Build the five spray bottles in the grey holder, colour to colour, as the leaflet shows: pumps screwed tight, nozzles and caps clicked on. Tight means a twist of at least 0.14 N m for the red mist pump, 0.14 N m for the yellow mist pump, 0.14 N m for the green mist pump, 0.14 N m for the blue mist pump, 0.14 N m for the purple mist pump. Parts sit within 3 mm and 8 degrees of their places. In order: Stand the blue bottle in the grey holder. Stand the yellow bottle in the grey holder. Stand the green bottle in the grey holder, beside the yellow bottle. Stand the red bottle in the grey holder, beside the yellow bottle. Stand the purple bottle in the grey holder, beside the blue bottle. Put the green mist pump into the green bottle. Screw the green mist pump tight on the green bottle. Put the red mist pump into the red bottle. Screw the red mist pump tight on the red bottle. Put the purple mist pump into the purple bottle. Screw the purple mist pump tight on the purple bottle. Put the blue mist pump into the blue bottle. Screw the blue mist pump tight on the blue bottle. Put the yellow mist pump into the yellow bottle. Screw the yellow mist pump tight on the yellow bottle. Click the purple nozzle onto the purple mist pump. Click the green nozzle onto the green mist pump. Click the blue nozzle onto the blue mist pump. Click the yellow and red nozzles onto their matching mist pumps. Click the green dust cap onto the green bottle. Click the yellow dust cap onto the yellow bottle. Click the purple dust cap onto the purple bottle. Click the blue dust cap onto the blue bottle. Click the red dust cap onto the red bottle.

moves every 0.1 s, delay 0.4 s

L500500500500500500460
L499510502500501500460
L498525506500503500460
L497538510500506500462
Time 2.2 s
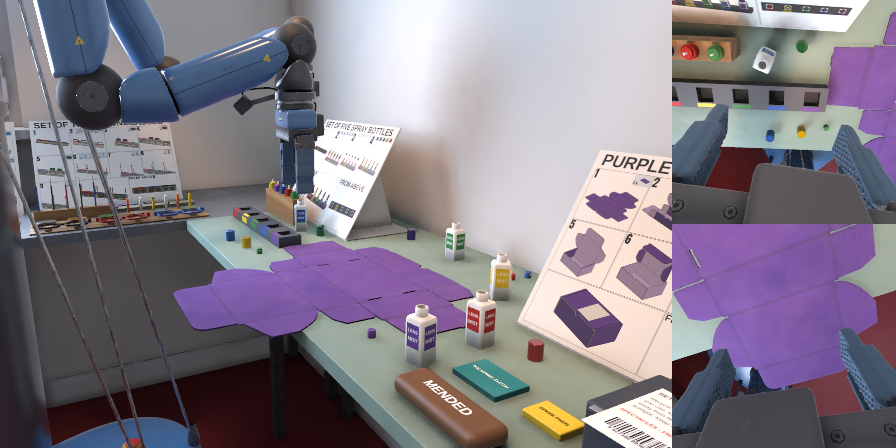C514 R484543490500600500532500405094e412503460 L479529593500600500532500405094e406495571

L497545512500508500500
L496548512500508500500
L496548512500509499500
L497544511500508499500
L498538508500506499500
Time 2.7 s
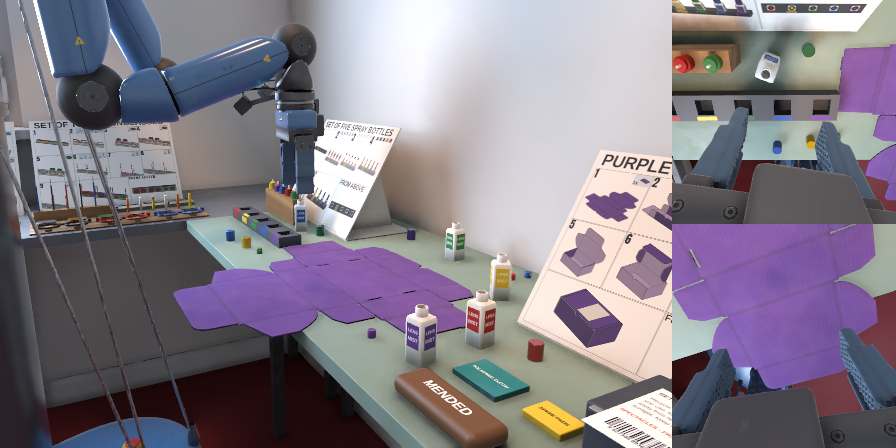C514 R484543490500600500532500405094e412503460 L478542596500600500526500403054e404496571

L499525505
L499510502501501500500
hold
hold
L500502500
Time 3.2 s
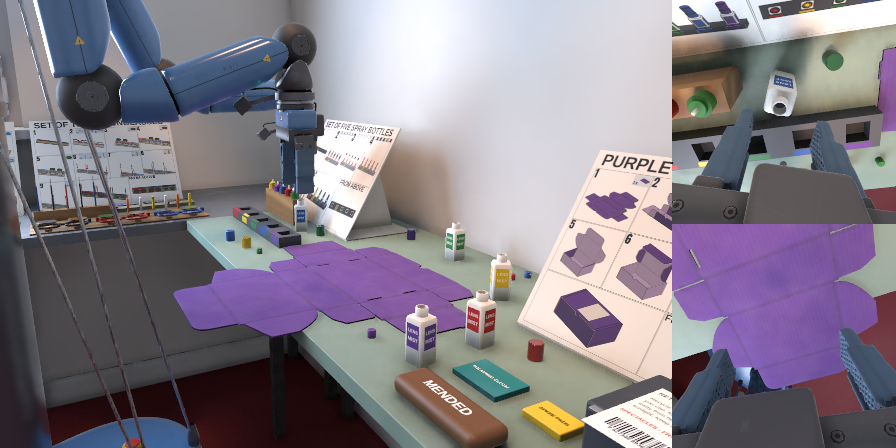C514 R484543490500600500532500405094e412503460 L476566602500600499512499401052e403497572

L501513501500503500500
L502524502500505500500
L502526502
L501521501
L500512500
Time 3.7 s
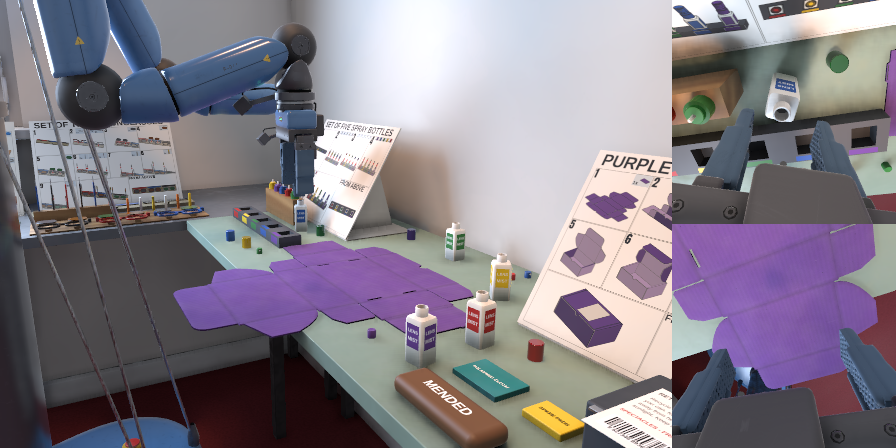C514 R484543490500600500532500405094e412503460 L477568602500600500511500401052e403496572

hold
hold
L499499500500501500460
L499500500500501500460
L500500500500500500460
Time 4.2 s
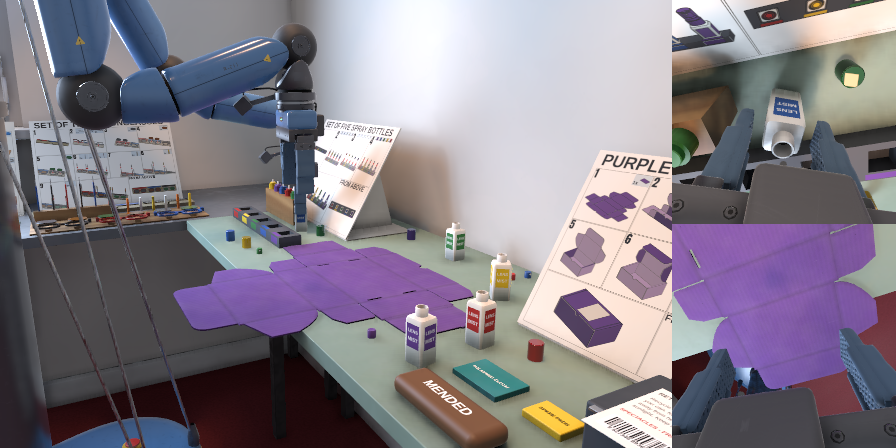C514 R484543490500600500532500405094e412503460 L477579603500600500507500400052e407495574

hold
hold
L500499500500500500462
hold
hold
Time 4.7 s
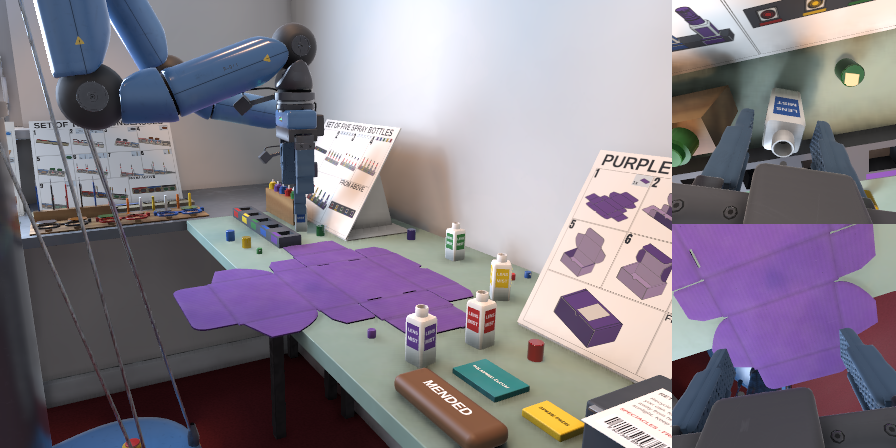C514 R484543490500600500532500405094e412503460 L477579603500600500507500400045e407495574

L500498500
L500488500
L500476500
L499472500
L499475499
L499485499
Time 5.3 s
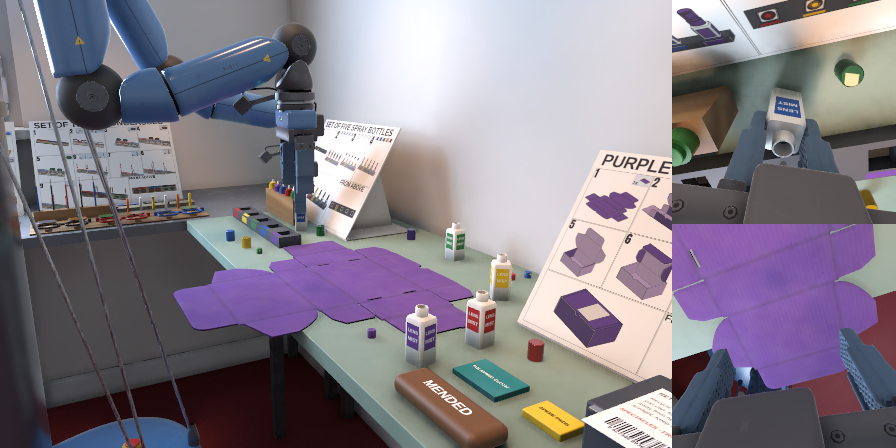C514 R484543490500600500532500405094e412503460 L477578603500600500507500400031e407495574

L500495500
hold
hold
L490498491500494500500
L479496481500487500500
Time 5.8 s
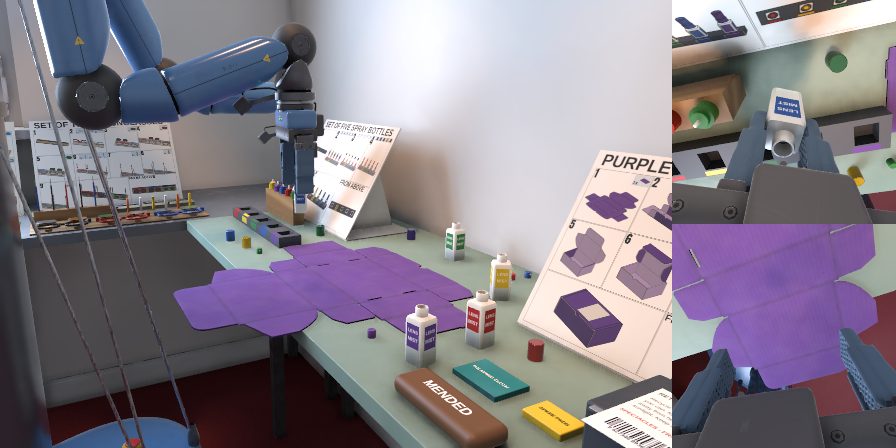C514 R484543490500600500532500405094e412503460 L477566602500600500507500400031e403496573

L472496475500481500500
L470497473500478500500
L475502477500481500500
L483507485499486500500
L492507493499493500500
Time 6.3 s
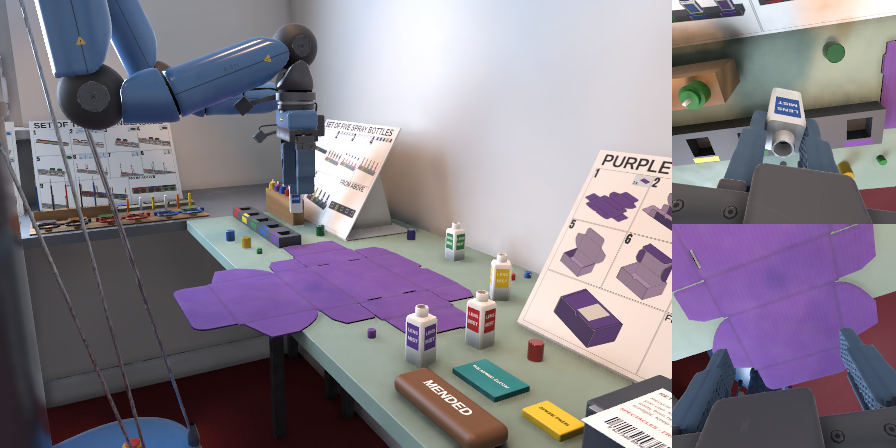C514 R484543490500600500532500405094e412503460 L473565599500600500517500401031e398499570

L498503498
hold
L500499500500500500500
L500501500
L500513499
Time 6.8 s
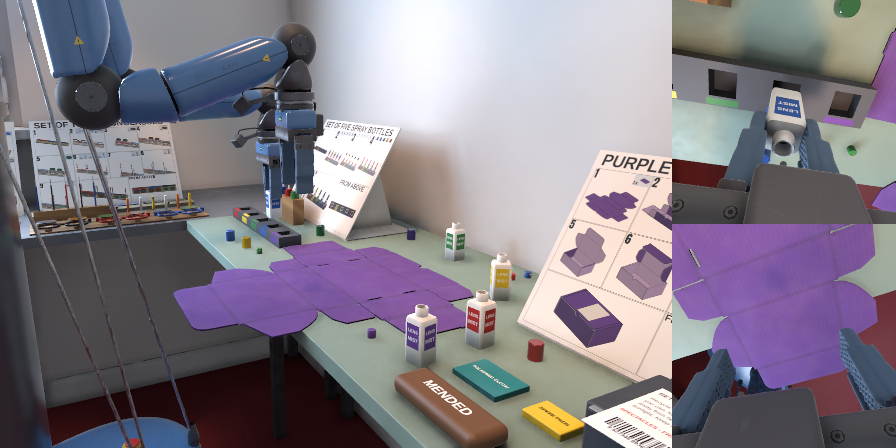C514 R484543490500600500532500405094e412503460 L461567588500600500545500411031e385502564

L499525499500499500500
L500525500
L500519500
L500510500
hold
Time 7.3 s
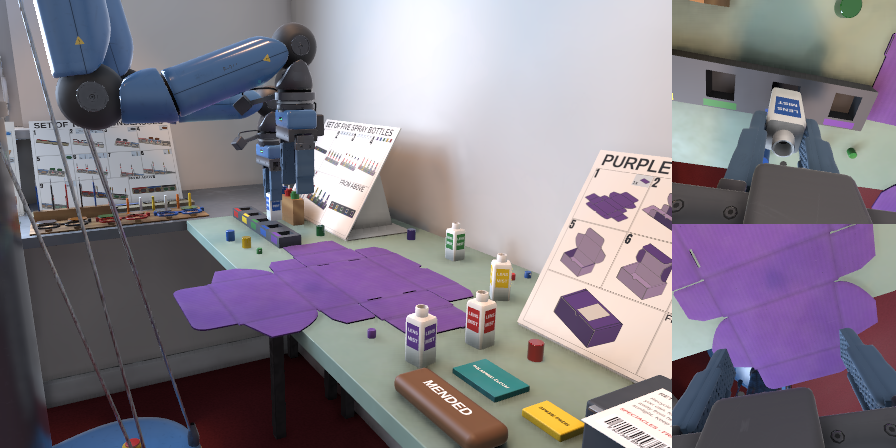C514 R484543490500600500532500405094e412503460 L461569588500600500545500411031e386502564

hold
hold
L500502500500500500521
hold
hold
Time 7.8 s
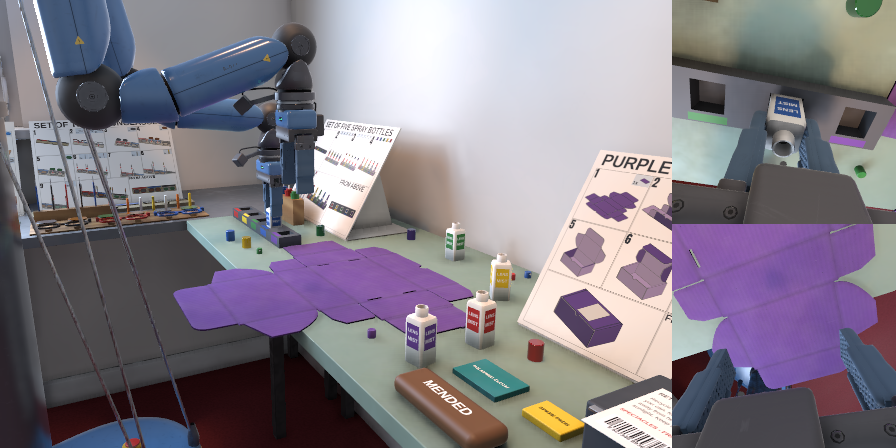C514 R484543490500600500532500405094e412503460 L461577588500600500546500411031e387502565

hold
hold
hold
L500496500
L500481500
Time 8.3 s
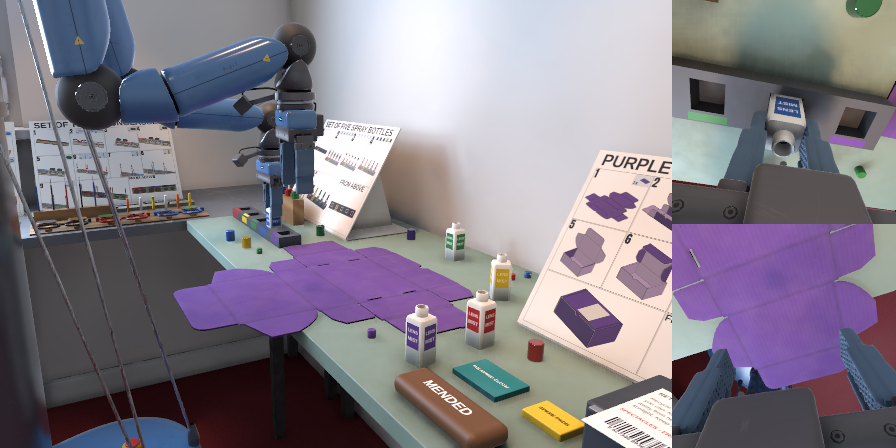C514 R484543490500600500532500405094e412503460 L461577588500600500546500411035e387502565

L503466502
L517463508
L531467514
L536474516
L532482514
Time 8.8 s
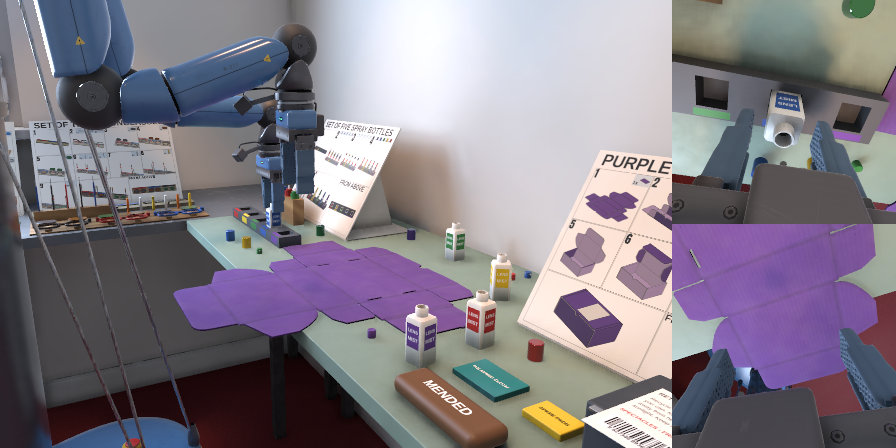C514 R484543490500600500532500405094e412503460 L462572588500600500546500411052e386502565

L518490508
L505496502
hold
L499499500
hold
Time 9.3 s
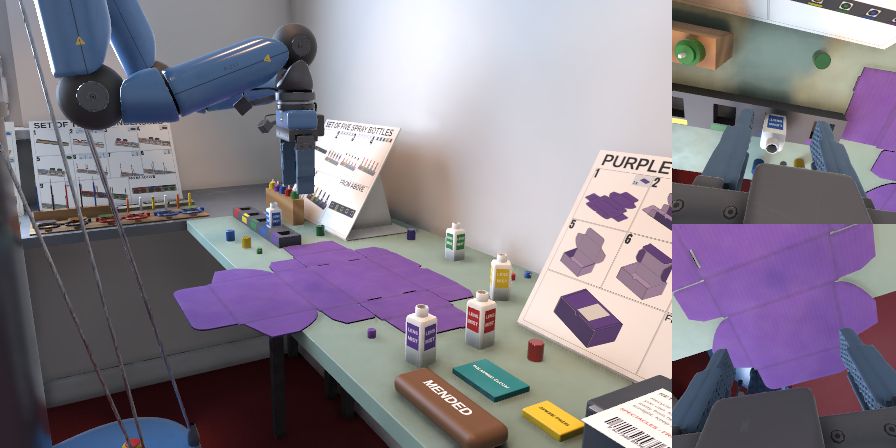C514 R484543490500600500532500405094e412503460 L477558595500600500546500411052e400498569

hold
hold
hold
L500500500
hold
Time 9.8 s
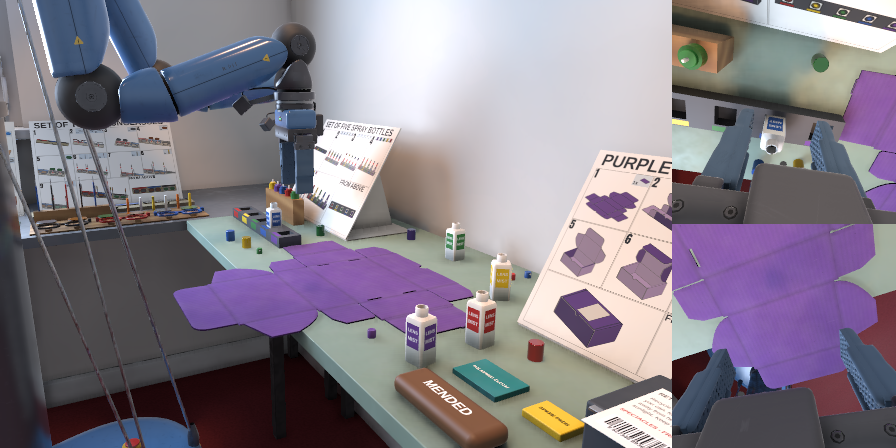C514 R484543490500600500532500405094e412503460 L477557595500600500546500411052e401497570

hold
hold
B502498497
B509491489
B516484480
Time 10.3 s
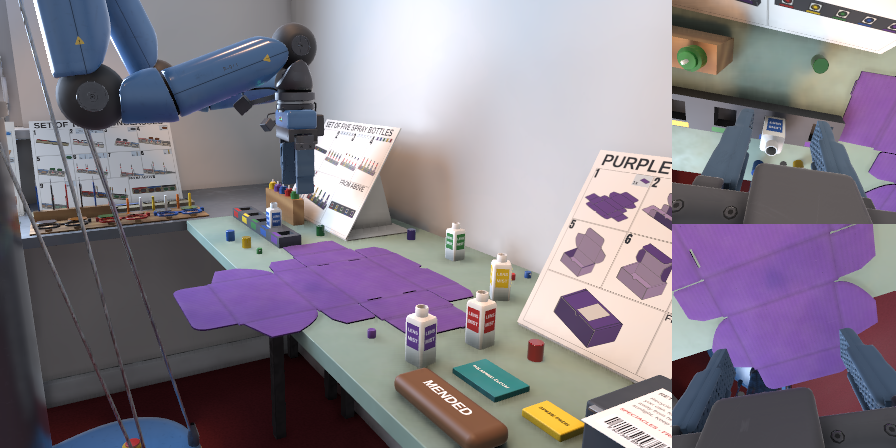C514 R484543490500600500532500405094e412503460 L477558595500600500546500411052e402497570

B520481476
B518483478
B512489486
hold
B500500499
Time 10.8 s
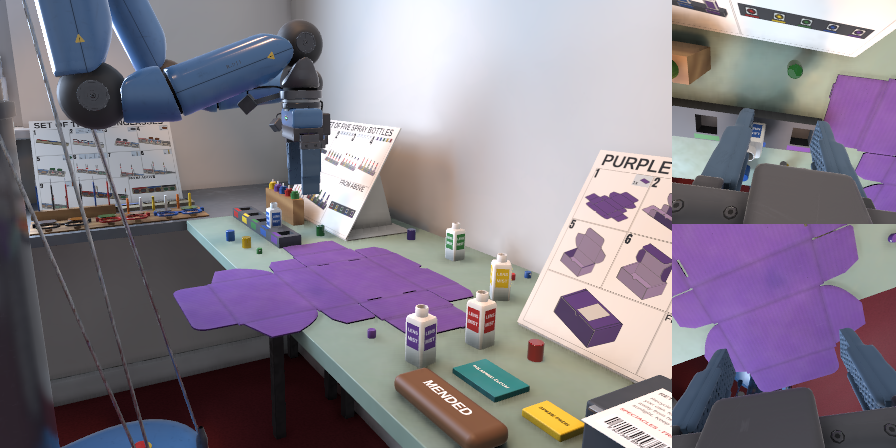C514 R488543483501600500528500404094e415503457 L486557588501600500542499409052e408497567

B500500499
B501498498
B503497497
B504496495
B505495494
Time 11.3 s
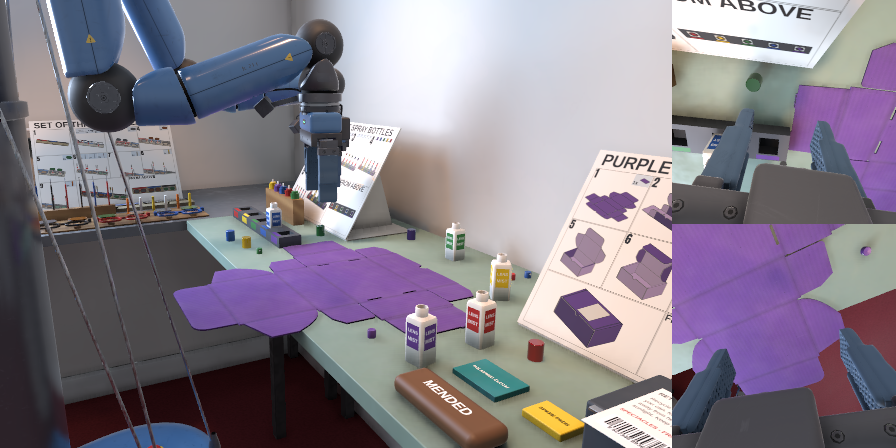C514 R494543475500600500524500403094e420503451 L496558581500600500539500408052e418497562

B505495494
B505495494
B505495493
B506495492
B507494492
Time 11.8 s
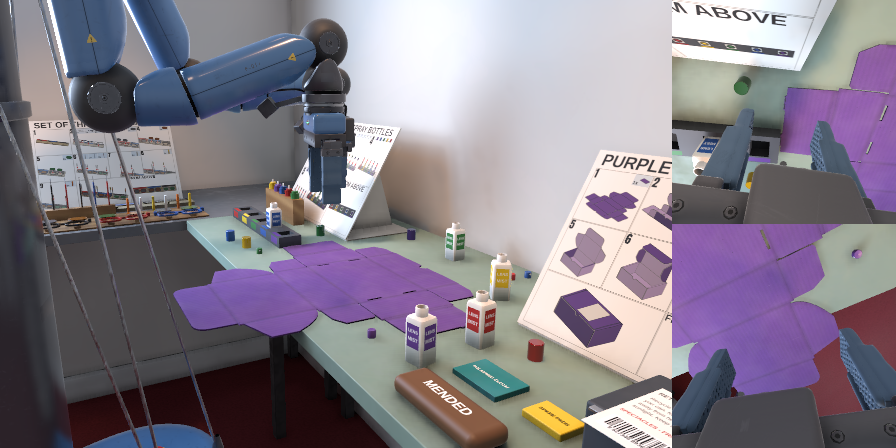C514 R496544472500600500523500403094e421503450 L500558577500600500537500407052e421497560

B507493492
B508493491
R499499500 B508493491
B507493491
B507493491
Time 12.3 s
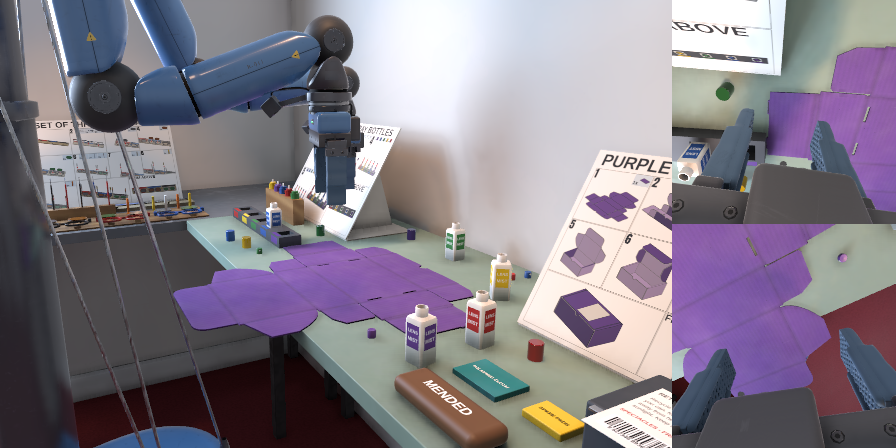C514 R499543467500600500520500402094e423503446 L506558572500600500535500406052e426497557

B508493490
B507492491
B507493491
B507493491
B507494492
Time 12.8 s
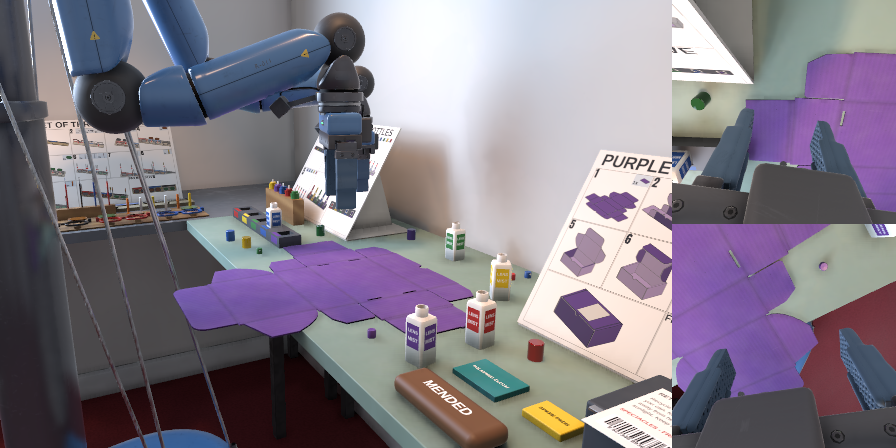C514 R503543460500600500516500401094e427503442 L513558565500600500531500405052e434497552

B506494493
B506495493
B505495493
B505495494
B504496495
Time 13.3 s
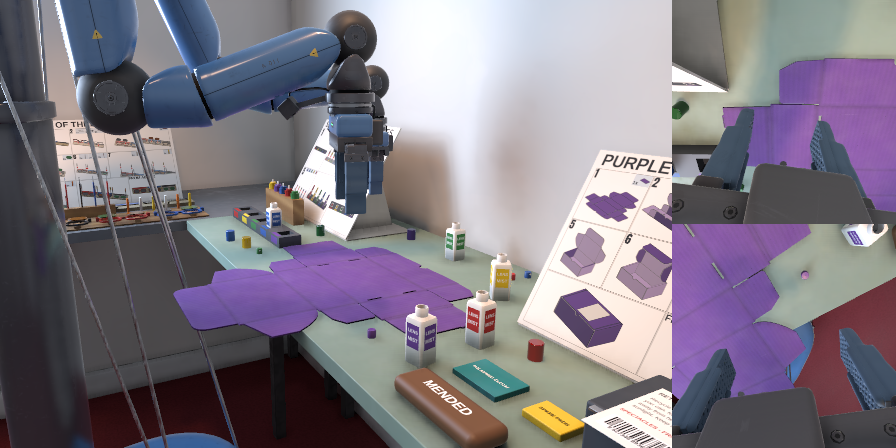C514 R506543453500600500513500401094e430503437 L520558557500600500528500404052e440497547

B504497496
B503497496
B502498497
B501499498
hold
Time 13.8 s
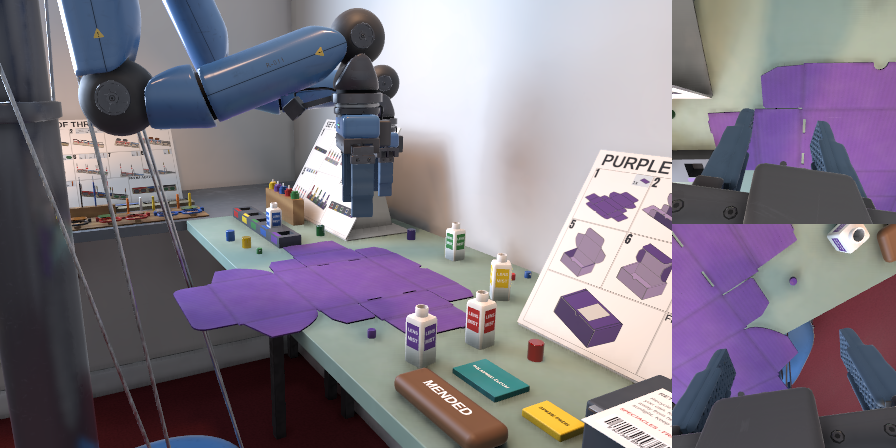C514 R508543448500600500511500401094e432503434 L525558552500600500526500403052e445497544

hold
hold
B501499499
hold
B501499499
B501499499
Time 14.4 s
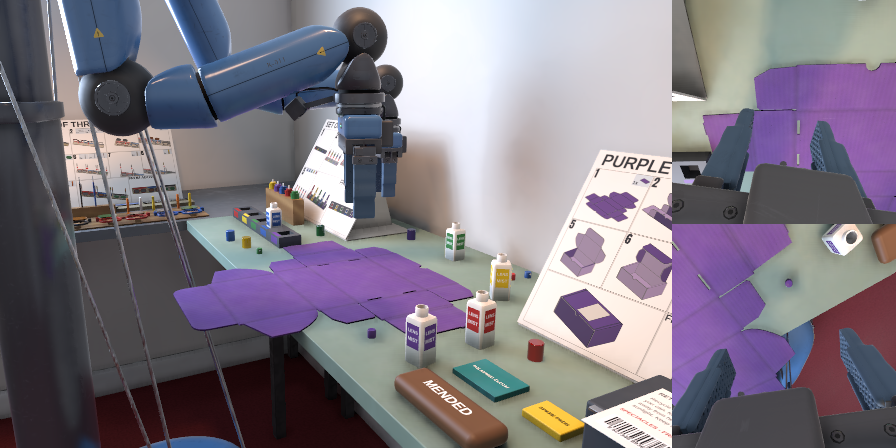C514 R509543446500600500510500401094e432503433 L526558550500600500525500403052e447497543

B502498498
B502498498
B502498497
B502498497
B502498497
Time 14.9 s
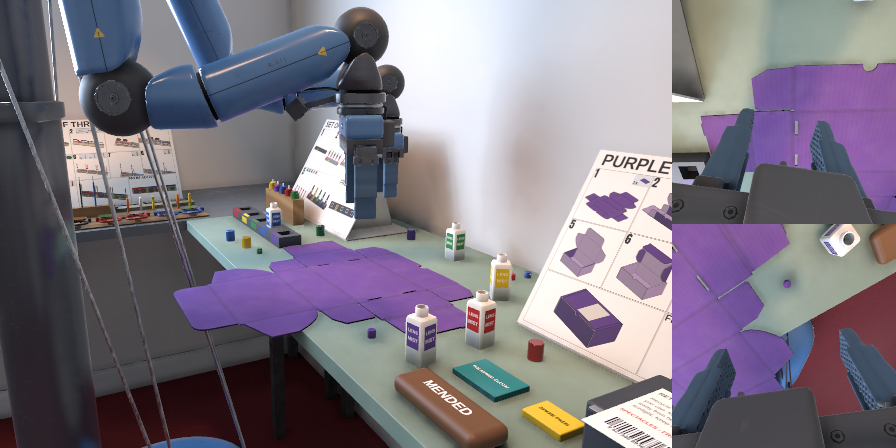C514 R509543445500600500510500400094e432503433 L527558550500600500525500403052e447497542

B503498497
B503497496
B503497496
B503497496
B504497496
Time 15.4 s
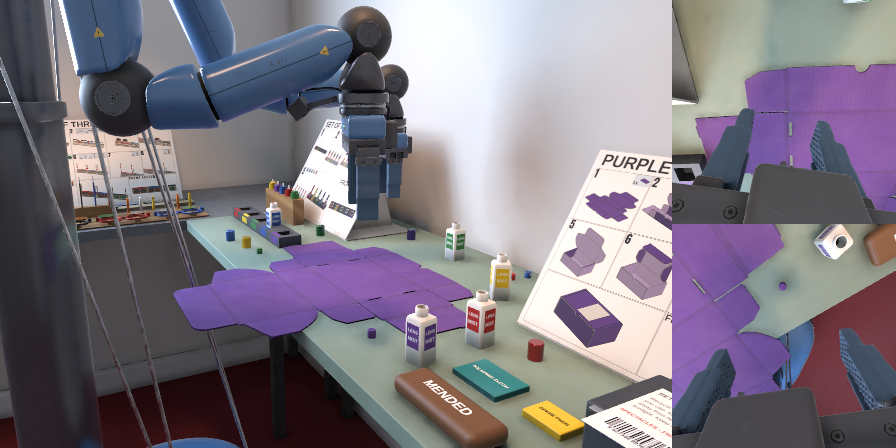C514 R510543443500600500509500400094e433503431 L529558547500600500524500403052e449497540

B503497496
B503497496
B504496496
B504496495
B504496495
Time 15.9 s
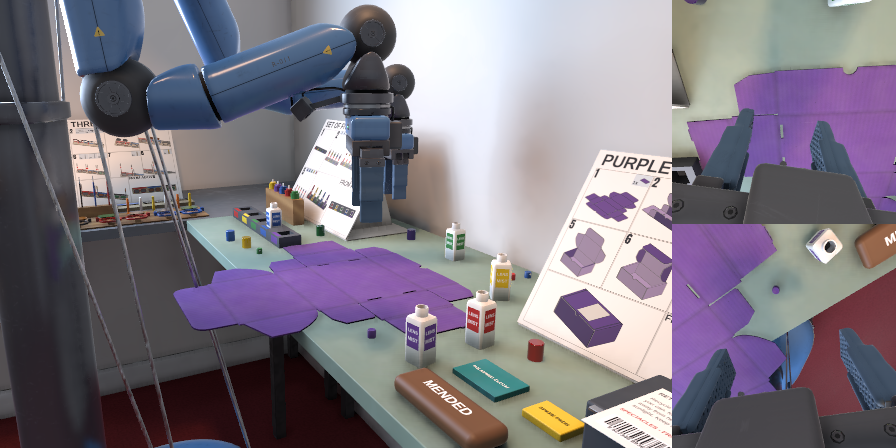C514 R511543440500600500507500400094e434503429 L532558544500600500522500402052e452497538

B504496495
B504496496
B503497495
B504497495
B504496495
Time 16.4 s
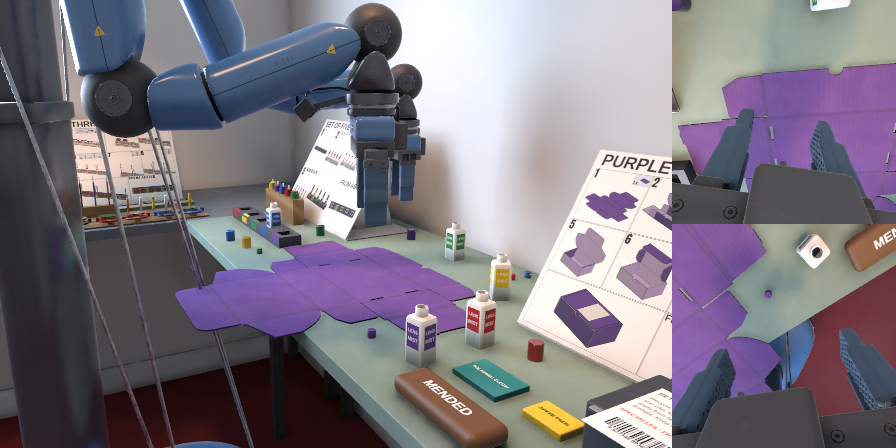C514 R513543436500600500505500400094e436503427 L535558540500600500520500402052e455497536

B504496496
B503497496
B504497495
B504496495
B503497496
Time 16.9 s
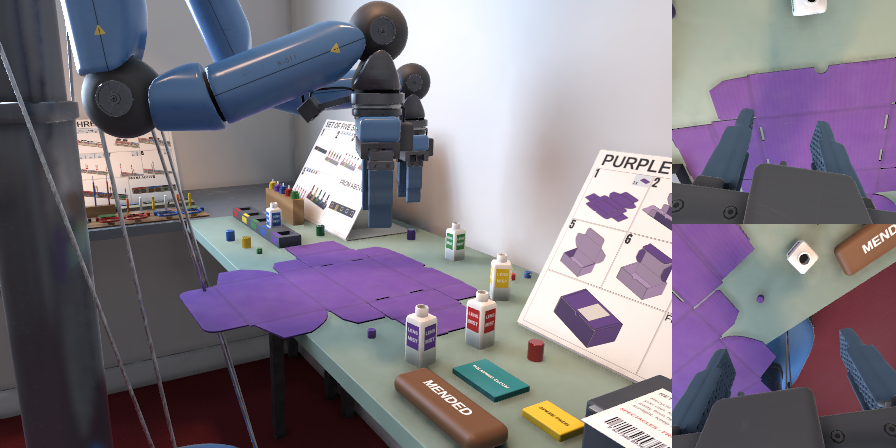C514 R514543433500600500504500400094e437503425 L538558535500600500519500402052e459497533

B503497496
B503497496
B503497497
B503498497
B503497497
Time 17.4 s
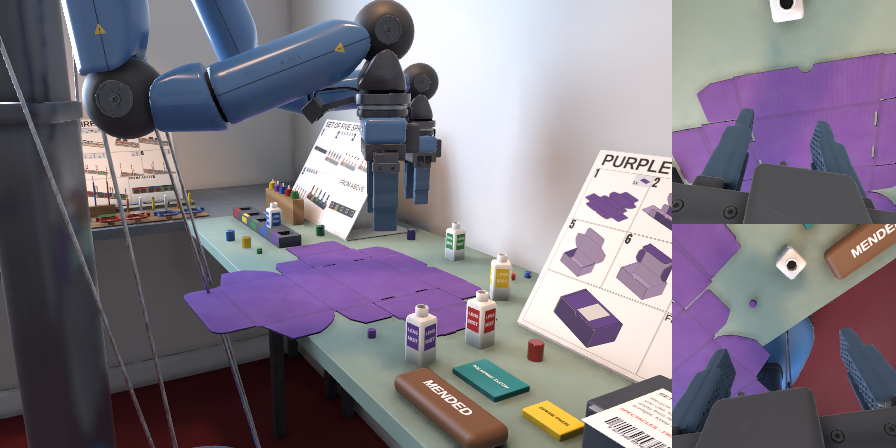C514 R516543429500600500502500400094e438503422 L541558531500600500517500401052e461497530

B502497497
B502498497
B502499497
B502498498
B502498498
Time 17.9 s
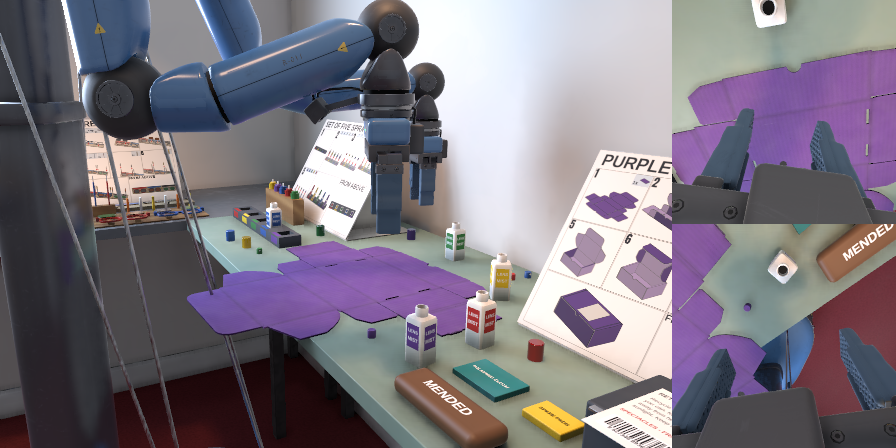C514 R517543426500600500500500400094e439503420 L544558528500600500516500401052e464497528

hold
B501500499
hold
B500499499
hold
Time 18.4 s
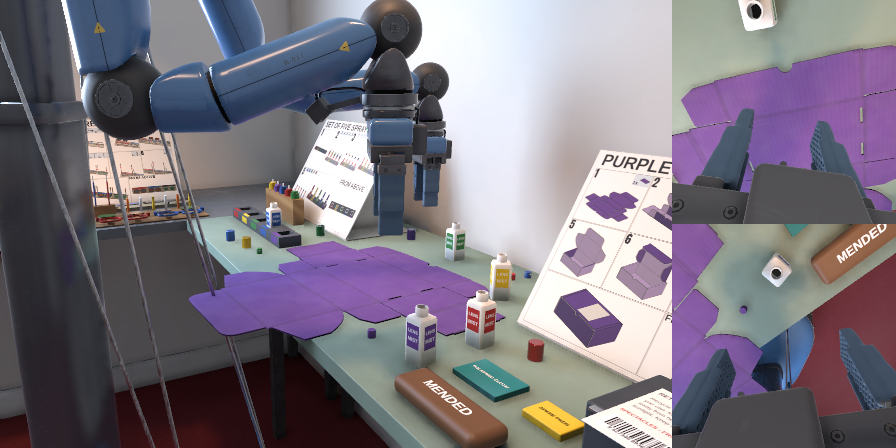C514 R517543424500600500499500400094e440503419 L545558526500600500515500401052e466497526

hold
B502499499
B503498497
B504497495
B504496494
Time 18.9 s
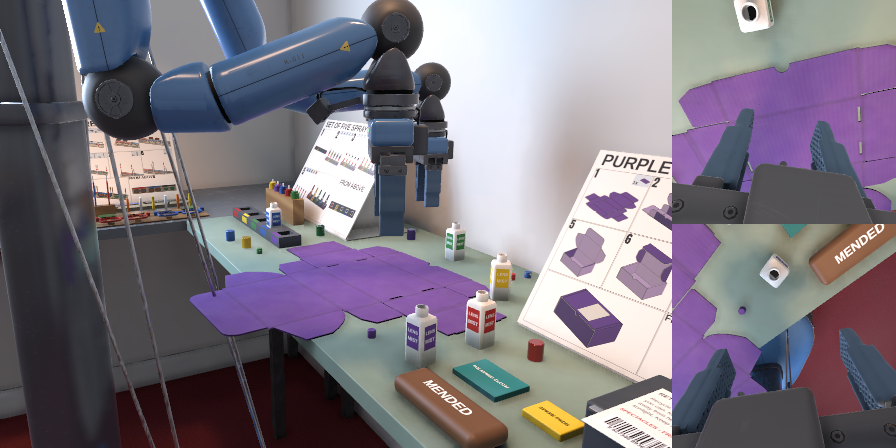C514 R517543423500600500499500400094e440503419 L546558525500600500514500401052e466497526

B505494494
B506494493
B507494492
B507493491
B507493491
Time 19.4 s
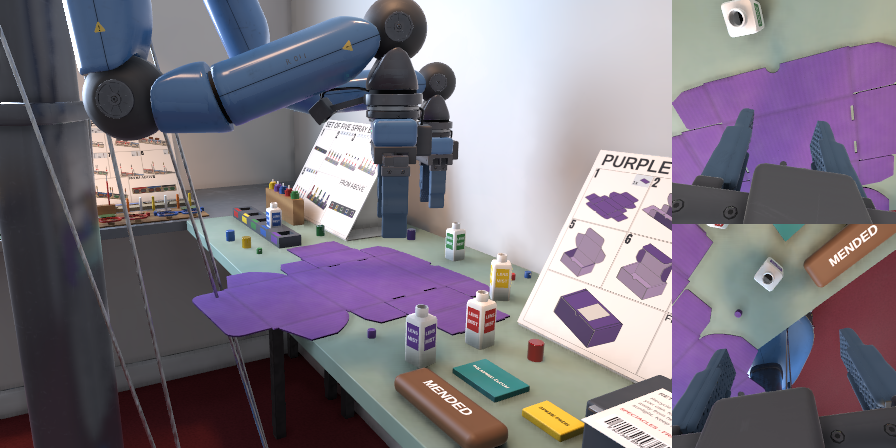C514 R518543421500600500498500400094e441503417 L548558522500600500513500401052e468497524

B507493491
B507493491
B507494492
B506495493
B505495493
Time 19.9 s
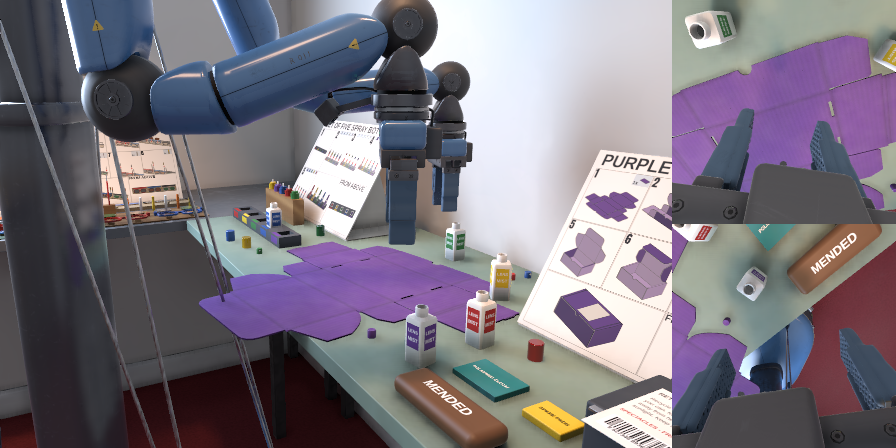C514 R520543414500600500495500400094e442503412 L553558514500600500510500400052e473497518

B504496494
B504497496
B503498498
hold
B500499499
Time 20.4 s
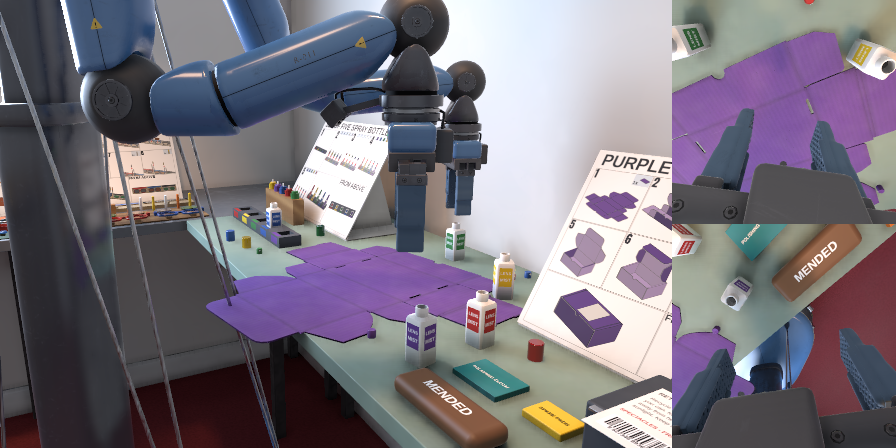C514 R522543407500600500492500400094e444503408 L558558506500600500507500400052e478497513

B502497497
B504496495
B505495493
B506494492
B507494493
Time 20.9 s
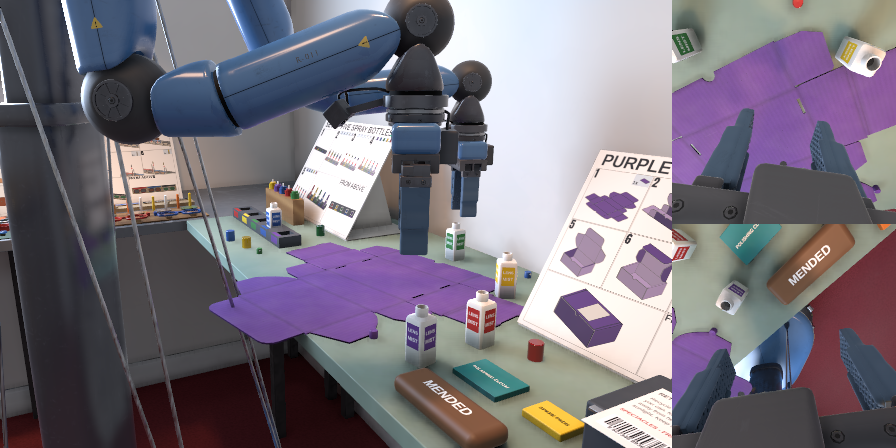C514 R522543405500600500491500400094e445503407 L560558504500600500506500400052e480497511

B506495494
B504496495
B502498497
hold
hold
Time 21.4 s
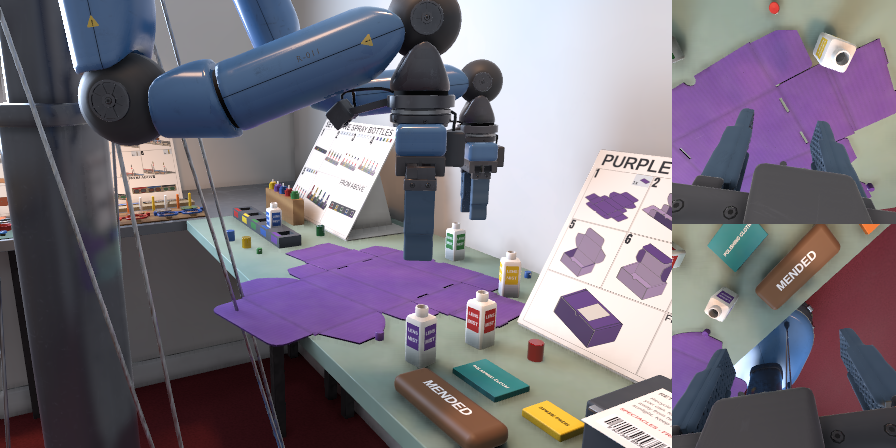C514 R524543399500600500488500401094e446503403 L563558497500600500503500400052e484497507

hold
hold
hold
L508505486500508500532
L516510473500515500500
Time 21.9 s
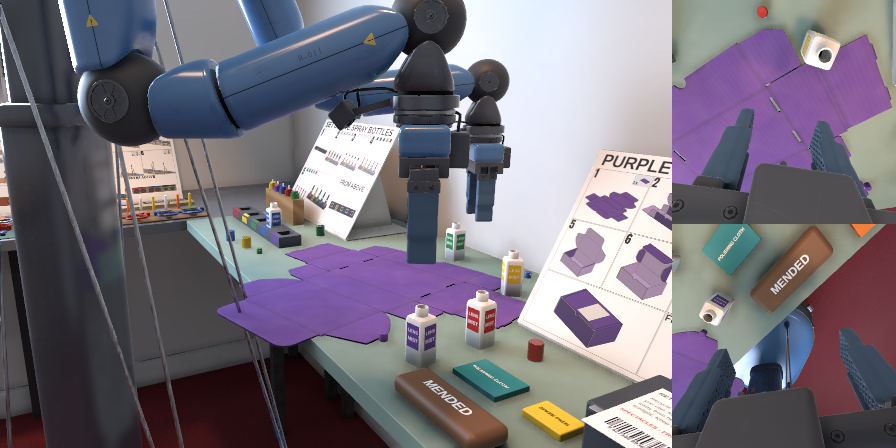C514 R524543397500600500487500401094e446503402 L564558495500600500502500400052e485497505

L518514470500517500500
L515515475500515500500
L509509486500509500500
hold
hold
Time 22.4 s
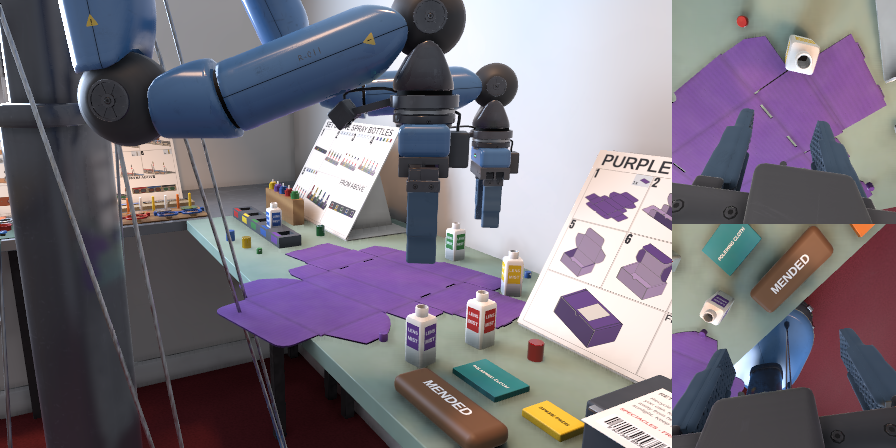C514 R524543397500600500487500401094e446503402 L568560489500600500491500400052e490495503

hold
L499500500
hold
hold
hold
